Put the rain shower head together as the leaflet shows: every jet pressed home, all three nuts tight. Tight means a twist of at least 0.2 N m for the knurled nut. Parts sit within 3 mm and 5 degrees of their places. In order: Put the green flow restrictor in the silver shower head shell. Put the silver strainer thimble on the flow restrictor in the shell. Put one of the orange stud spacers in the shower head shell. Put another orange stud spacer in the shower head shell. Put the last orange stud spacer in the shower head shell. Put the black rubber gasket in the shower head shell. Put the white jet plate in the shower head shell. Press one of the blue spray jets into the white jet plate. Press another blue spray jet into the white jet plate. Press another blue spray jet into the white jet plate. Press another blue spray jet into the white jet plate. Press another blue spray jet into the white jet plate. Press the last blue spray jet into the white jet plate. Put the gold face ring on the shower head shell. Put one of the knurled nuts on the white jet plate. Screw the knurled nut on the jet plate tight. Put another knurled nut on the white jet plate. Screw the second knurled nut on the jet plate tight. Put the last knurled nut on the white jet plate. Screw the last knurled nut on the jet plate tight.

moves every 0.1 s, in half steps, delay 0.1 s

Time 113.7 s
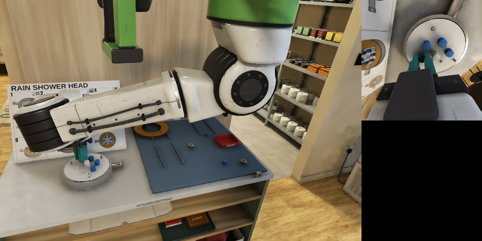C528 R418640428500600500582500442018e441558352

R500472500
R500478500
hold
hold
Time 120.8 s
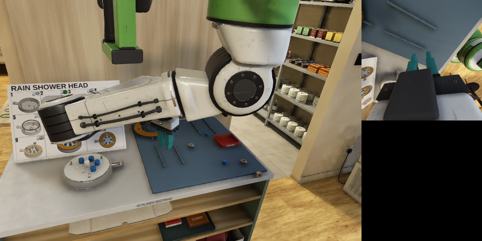C528 R498626439505600508582500443025e443563367

R604498513497500503500
R604498513496500501500e543520601
R605500514494500502500e548518604
R605500514495500504500
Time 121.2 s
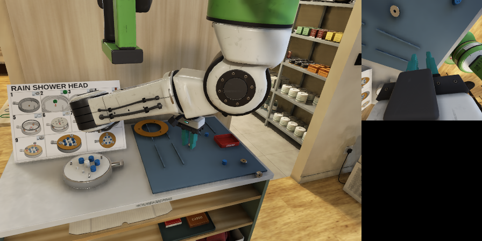C528 R520626442503600504582500443025e449568388

R605502514497500503500
R604506513497500503500
R601514513497500503500
R593530512
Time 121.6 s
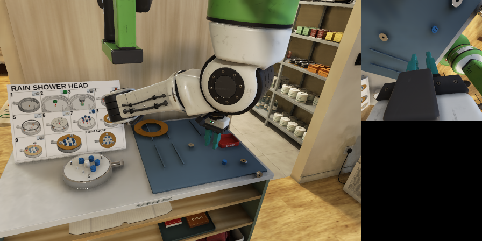C528 R542627445501600501582500443025e464573409

R577542510497500500500e566524546
R549548505
R524544503
R508526501
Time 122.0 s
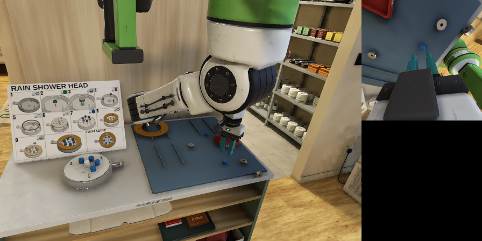C528 R556637447500600499582500443025e478579419

hold
hold
hold
R498522501500502500509
R498544501
